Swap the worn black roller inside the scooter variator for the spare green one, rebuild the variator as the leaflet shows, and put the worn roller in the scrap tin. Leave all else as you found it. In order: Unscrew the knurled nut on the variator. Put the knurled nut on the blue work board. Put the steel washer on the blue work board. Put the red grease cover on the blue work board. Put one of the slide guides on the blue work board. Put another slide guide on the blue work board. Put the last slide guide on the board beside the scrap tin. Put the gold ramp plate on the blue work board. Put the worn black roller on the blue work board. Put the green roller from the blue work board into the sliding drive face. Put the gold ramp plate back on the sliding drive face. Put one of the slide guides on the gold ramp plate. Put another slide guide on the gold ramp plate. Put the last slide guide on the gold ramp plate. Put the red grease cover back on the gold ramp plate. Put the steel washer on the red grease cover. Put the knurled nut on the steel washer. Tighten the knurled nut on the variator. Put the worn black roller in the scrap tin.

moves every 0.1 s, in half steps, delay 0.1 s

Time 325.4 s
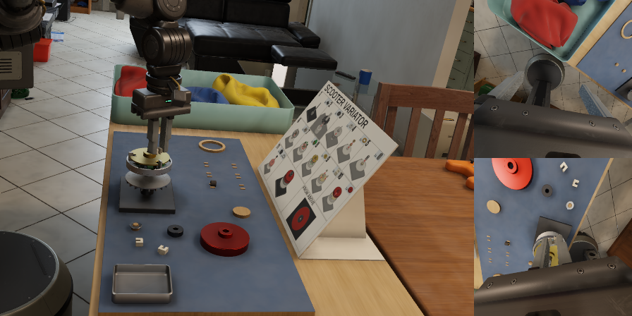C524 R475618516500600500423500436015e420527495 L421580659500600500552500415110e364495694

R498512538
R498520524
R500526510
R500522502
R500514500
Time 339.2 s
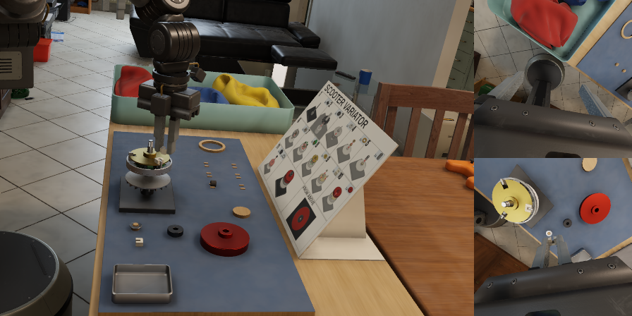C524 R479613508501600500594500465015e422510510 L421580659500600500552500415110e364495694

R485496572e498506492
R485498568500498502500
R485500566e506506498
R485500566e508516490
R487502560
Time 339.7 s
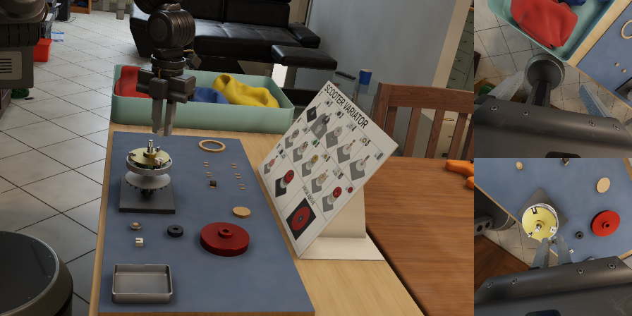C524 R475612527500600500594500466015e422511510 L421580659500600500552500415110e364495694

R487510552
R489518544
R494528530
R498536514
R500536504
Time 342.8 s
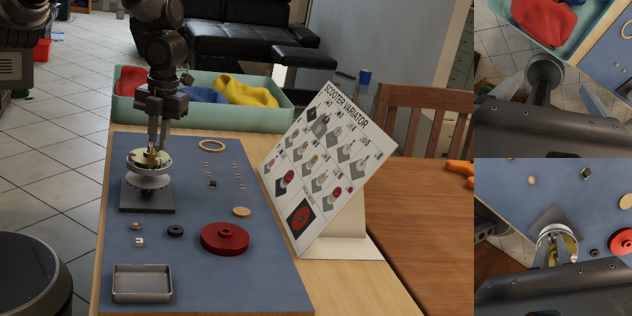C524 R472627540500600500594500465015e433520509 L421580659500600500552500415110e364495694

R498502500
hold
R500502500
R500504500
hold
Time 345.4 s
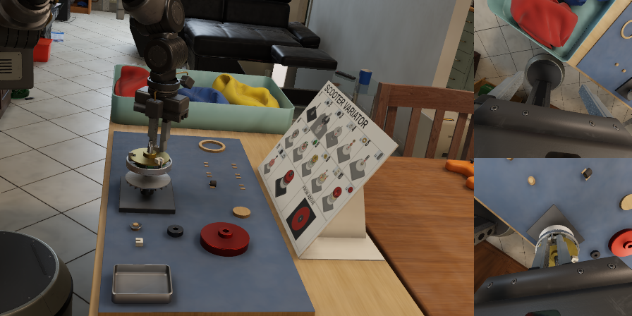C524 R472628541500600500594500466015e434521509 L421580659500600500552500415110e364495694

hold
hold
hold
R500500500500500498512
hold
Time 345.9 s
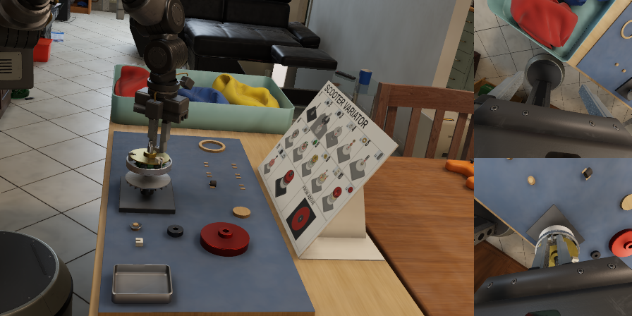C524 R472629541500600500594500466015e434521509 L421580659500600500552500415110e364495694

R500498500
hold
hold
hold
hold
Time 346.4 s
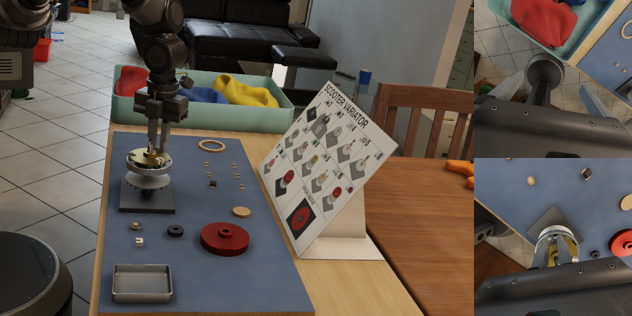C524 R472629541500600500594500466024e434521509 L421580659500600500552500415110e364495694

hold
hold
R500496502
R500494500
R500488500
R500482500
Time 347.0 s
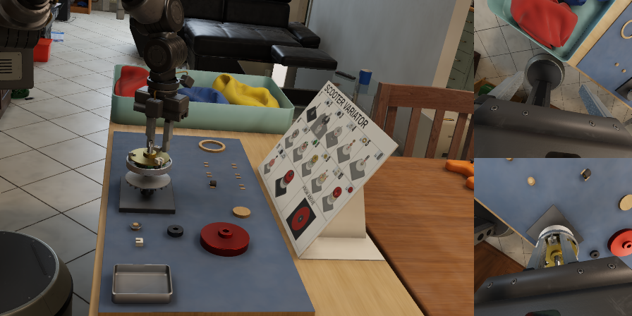C524 R473628541500600500594500466027e433521509 L421580659500600500552500415110e364495694

R500484500
hold
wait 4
R500500500
R500502500
hold
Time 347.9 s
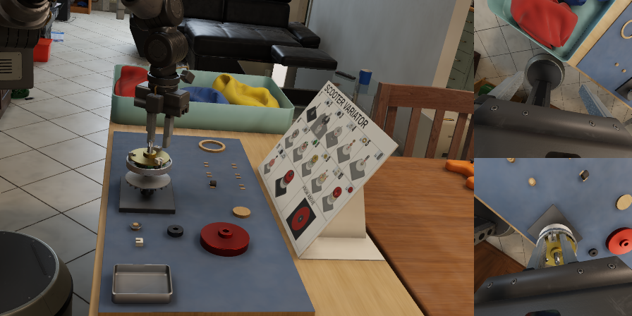C524 R473626540500600500594500466027e432519509 L421580659500600500552500415110e364495694

hold
hold
R500490500
R500480500
R500474500
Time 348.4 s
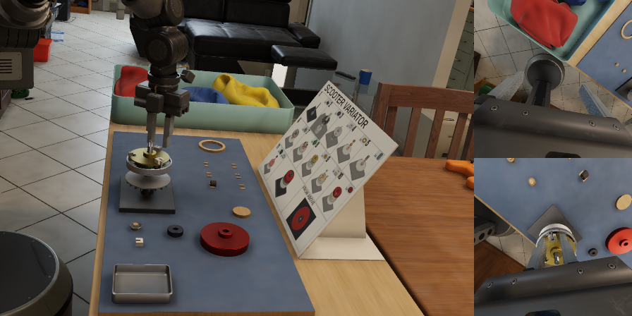C524 R473625540500600500594500466027e432519509 L421580659500600500552500415110e364495694

R498472500500502500500
R498470500500512500500
R500468496500524502500
R500470486500538500500
R498474476500548500500
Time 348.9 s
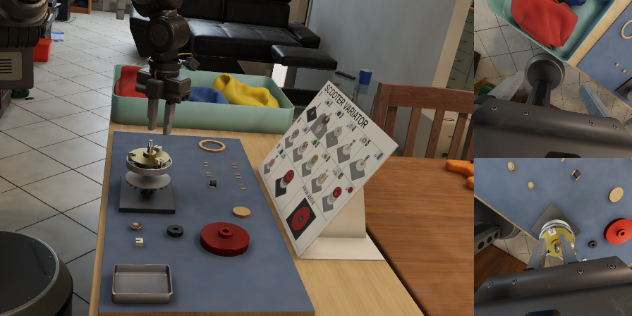C524 R473617540500600500589500454027e427515510 L421580659500600500552500415110e364495694

R496482468500556500500
R498490462500560500500
R497498458500564502500
R497500456500568502500
R497500452500572500500
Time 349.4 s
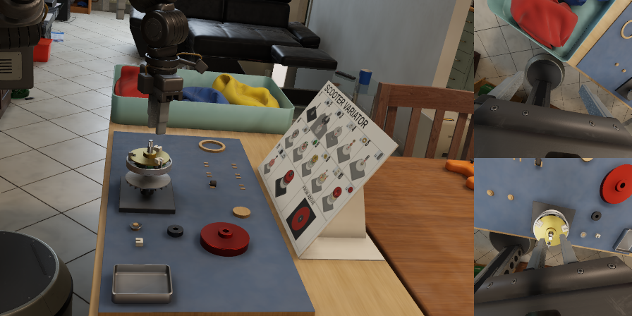C524 R472613530500600501551501414027e421515505 L421580659500600500552500415110e364495694

R497500450500574500500
R497500448498576500500e482506484
R497502446498580500500
R499500446498582500500
R499498446500582500500
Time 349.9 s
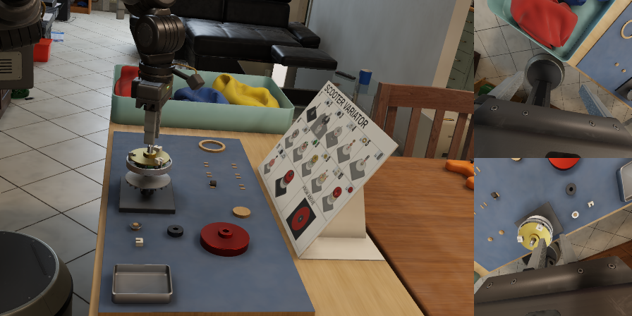C524 R471614516500600501481501402027e416518500 L421580659500600500552500415110e364495694

R497500444500582500500
R497506446500584500500
R499516448498584500500
R501524450498584500500
R503530454500584502500
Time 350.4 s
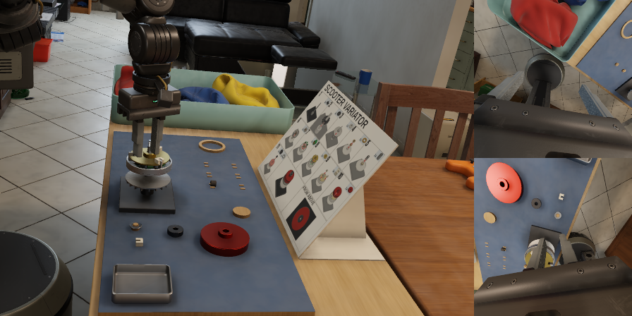C524 R471616501500600500417501444027e412523494 L421580659500600500552500415110e364495694

R505534458500584502500
R505536460500584500500
R504536462498580500500
R504534464498578500500
R506534464500578500500
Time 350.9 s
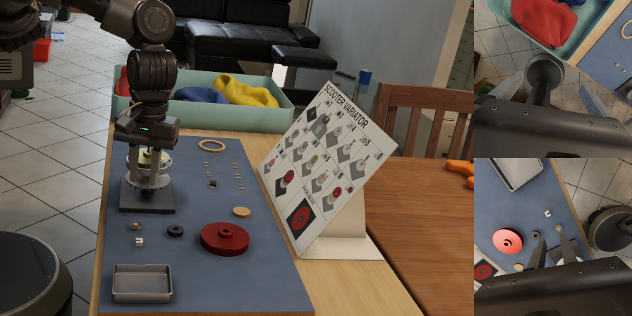C524 R472625490500600501402500518027e413532489 L421580659500600500552500415110e364495694

R506536468500576500500
R504540474498572500500
R502542480498570500500
R500542488500566500500
R500540496500562500500
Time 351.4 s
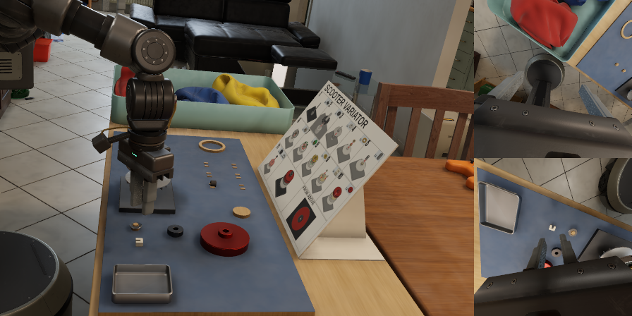C524 R473636483500600500436500577027e415542485 L421580659500600500552500415110e364495694

R500538500500558500500
R500536502500554500500
R500534502500546500500
R500532502500526500500
R498528500
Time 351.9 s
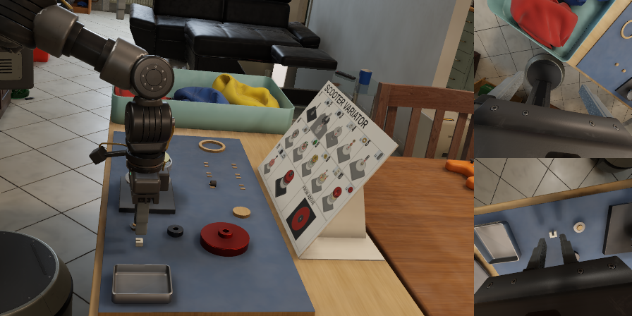C524 R473646483500600501479499598027e417550483 L421580659500600500552500415110e364495694

R498524500500502500500
R500520502
R502518502
R500516500
R500512500
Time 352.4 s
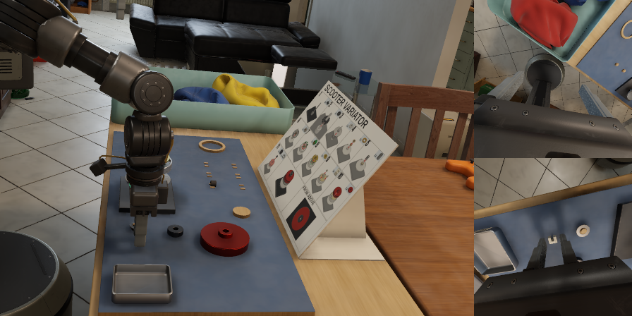C524 R473652483500600501481499598027e418553483 L421580659500600500552500415110e364495694

R500508500
R500504500
R500502500
hold
hold
R498500500
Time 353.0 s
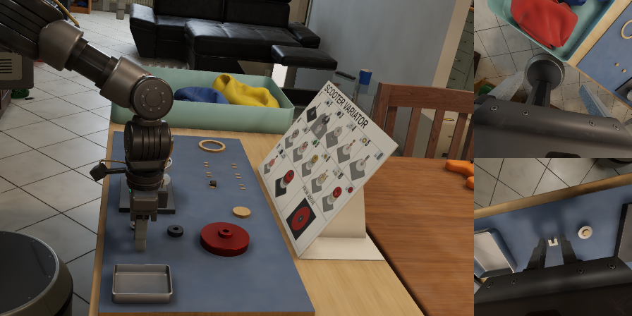C524 R473654483500600501481499598027e419554483 L421580659500600500552500415110e364495694

hold
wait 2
R500498502500500500497
R500496502
R500496500
R500498500500500500497
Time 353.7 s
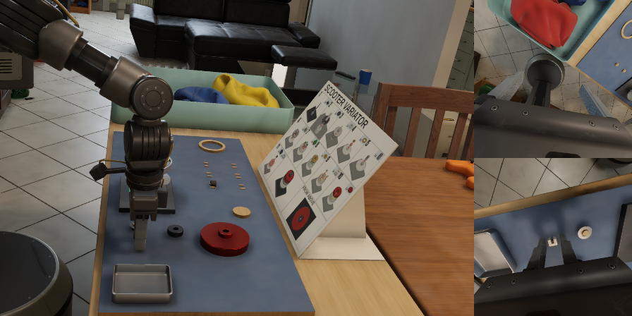C524 R473654483500600501481499598024e419554483 L421580659500600500552500415110e364495694

hold
R500500500500500500497
hold
R498498500500500500497
hold
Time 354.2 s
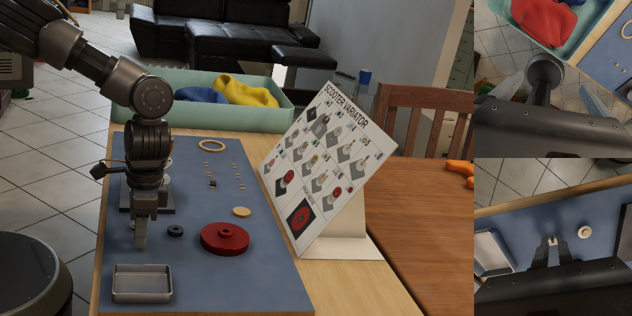C524 R473654483500600501481499598018e419554483 L421580659500600500552500415110e364495694

R500500500500500500497
R500500500
hold
hold
R498486500
R498474500
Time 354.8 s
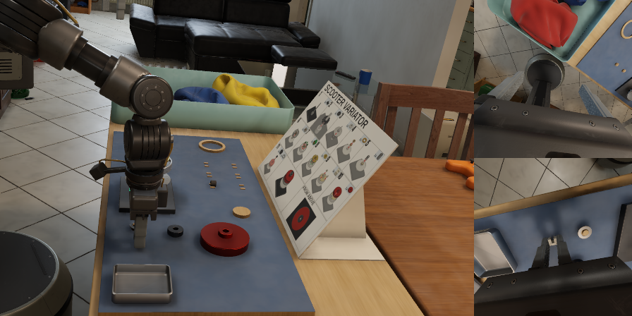C524 R473653483500600501481499598015e419554483 L421580659500600500552500415110e364495694

R498462500
R500458500
R500452502
R500448506
R498444512
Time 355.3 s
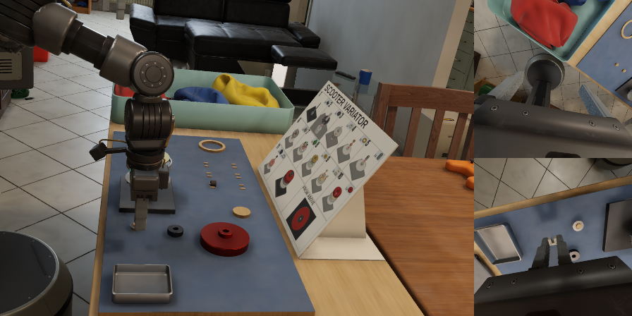C524 R473642483500600501481499598015e416549483 L421580659500600500552500415110e364495694

R492444520e486464508
R488444530e486454512
R487446540500502500500
R487446546e486452516
R487446548e488448520
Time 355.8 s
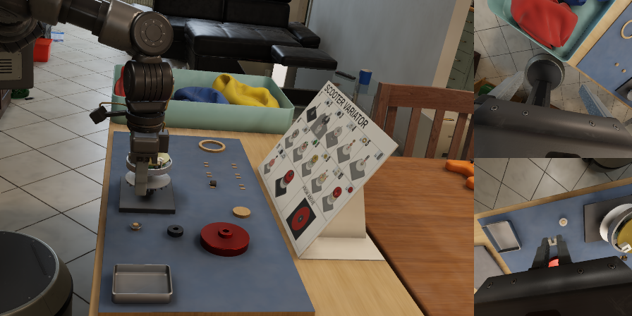C524 R470627491500600500481500598015e412540485 L421580659500600500552500415110e364495694

R485448550
R485452552500500500500e486458518
R483464558e490456524
R483476564
R481488568
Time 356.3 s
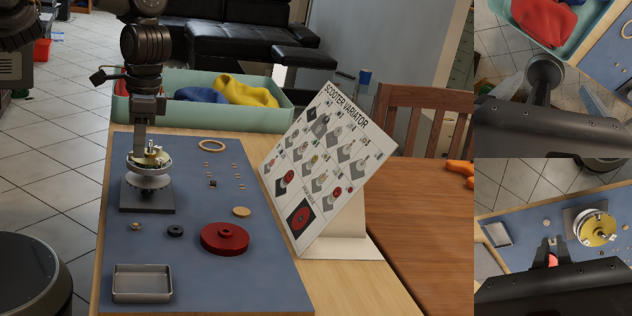C524 R466616505500600500482500598015e409527490 L421580659500600500552500415110e364495694

R481496566
R483500564
R485500562
R487500558
R487504552
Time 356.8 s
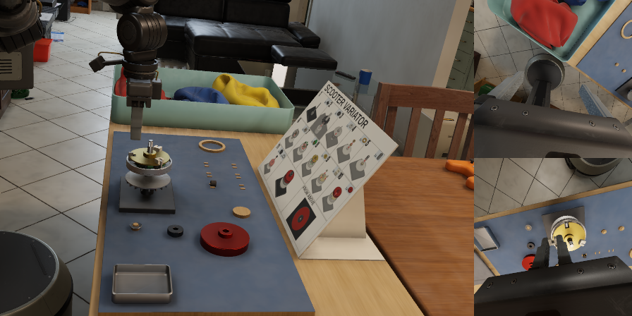C524 R462614523500600500482500598015e411526492 L421580659500600500552500415110e364495694

R490518538
R494532522
R496536510
R498532504
R498524502
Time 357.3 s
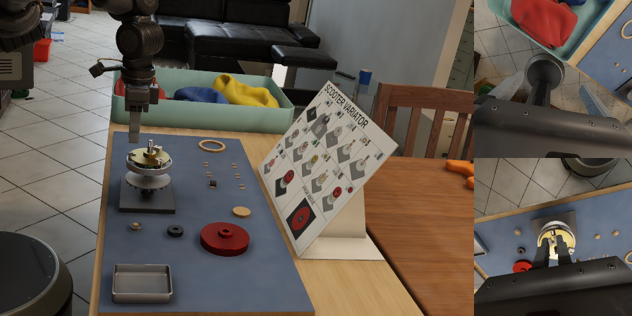C524 R460621530500600500482500598015e416529492 L421580659500600500552500415110e364495694

R498518502
R500512500
R500508500
R502506500
hold
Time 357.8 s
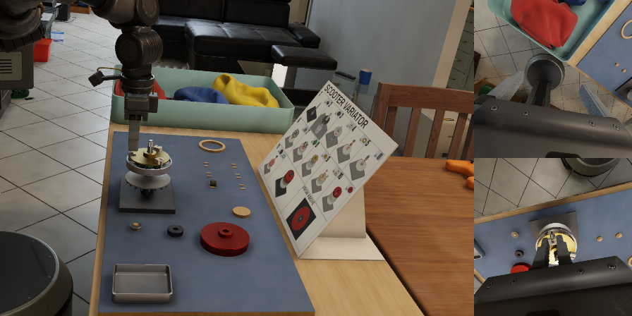C524 R460625530500600500482500598015e418532491 L421580659500600500552500415110e364495694

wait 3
R500500500
R500502500
hold
R498504500
hold
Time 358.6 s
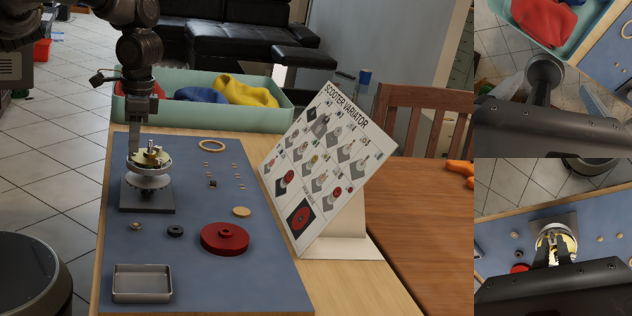C524 R460626530500600500482500598015e419533491 L421580659500600500552500415110e364495694

hold
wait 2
R500500500
R500502500
hold
R500504500
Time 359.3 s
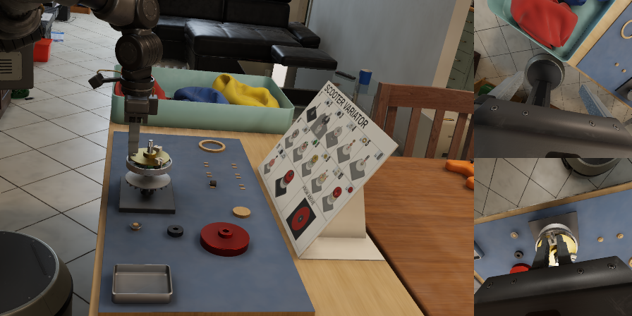C524 R460626530500600500482500598015e419533491 L421580659500600500552500415110e364495694

R500504498
R498504498
hold
R500502500
R500502500
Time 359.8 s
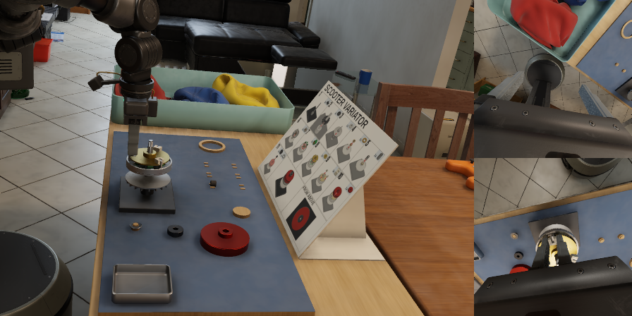C524 R460627530500600500482500598015e419533491 L421580659500600500552500415110e364495694

R500502502
R500502500
R500502500
R498502500
R498504500
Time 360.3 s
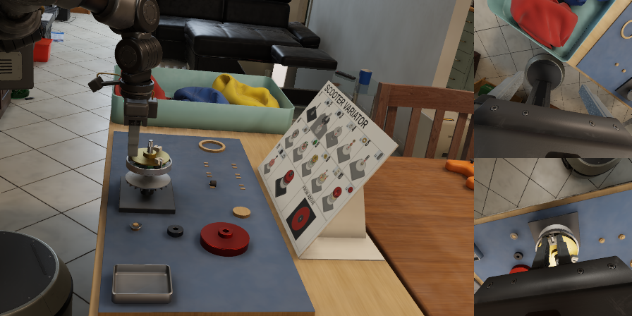C524 R460628530500600500482500598015e419534491 L421580659500600500552500415110e364495694

hold
R500504500
hold
hold
R500500500
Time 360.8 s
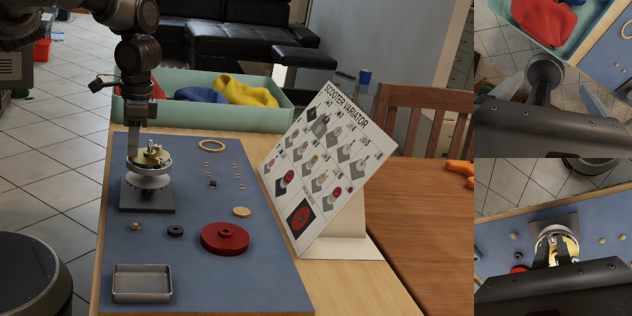C524 R460628530500600500482500598015e419534490 L421580659500600500552500415110e364495694

hold
hold
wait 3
R498500500
R498498502
hold
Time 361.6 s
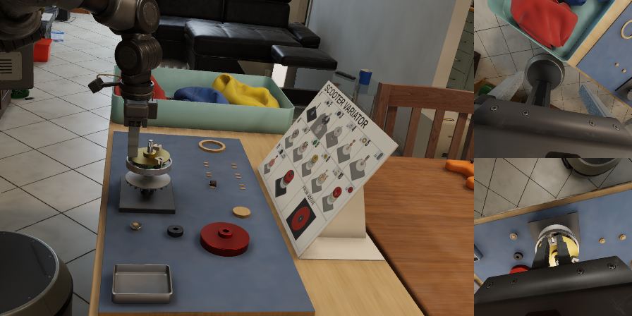C524 R460628530500600500482500598015e419534490 L421580659500600500552500415110e364495694

hold
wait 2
R500502500
hold
R500502502
R498502502
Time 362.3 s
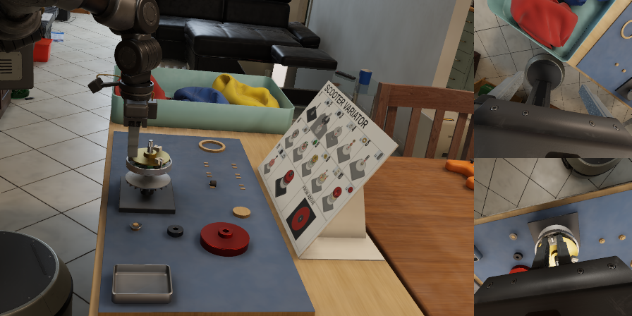C524 R460628530500600500482500598015e419534490 L421580659500600500552500415110e364495694

R498502500
R500502500
hold
hold
R500500500500500500512
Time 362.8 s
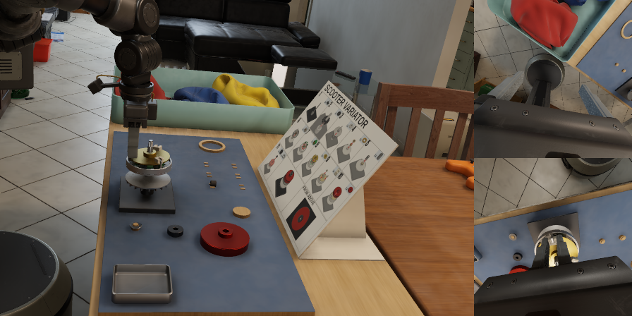C524 R460629530500600500482500598015e420535490 L421580659500600500552500415110e364495694

hold
R500498500
hold
hold
R498496502
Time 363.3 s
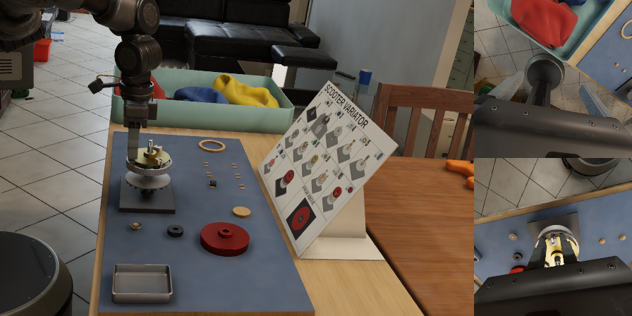C524 R460629530500600500482500598027e420534490 L421580659500600500552500415110e364495694

R498494500
R500488500
R500484500
R500486500
hold
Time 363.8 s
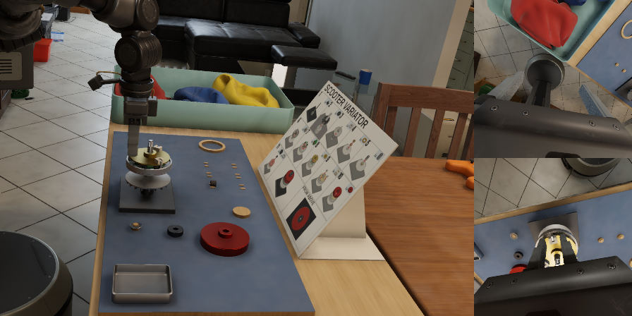C524 R460626530500600500482500598027e419533491 L421580659500600500552500415110e364495694

hold
hold
R500486500
R500472500
R500460500
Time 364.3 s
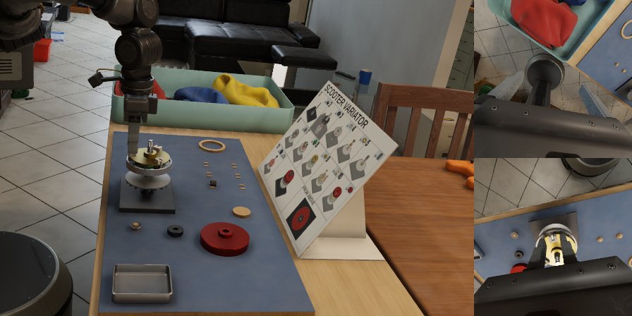C524 R460625530500600500482500598027e418532491 L421580659500600500552500415110e364495694

R502456498
R514460490
R528468480
R542486471500498500500
R550500463500496500505
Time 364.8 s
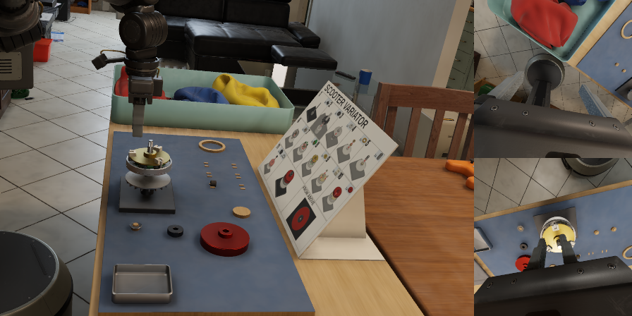C524 R463614528500600500482500598027e415526493 L421580659500600500552500415110e364495694

R553508459500496500500
R557506455500496500506
R559506455498496500500
R561506455498496500503
R563506455500496498500
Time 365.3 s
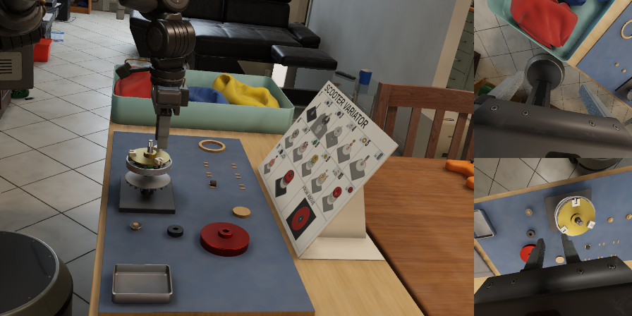C524 R478615516500600501478499597033e422528495 L421580659500600500552500415110e364495694

R563506455500496498504
R561510455498496498500
R561516457498494500503
R562528463
R558540471500496498500
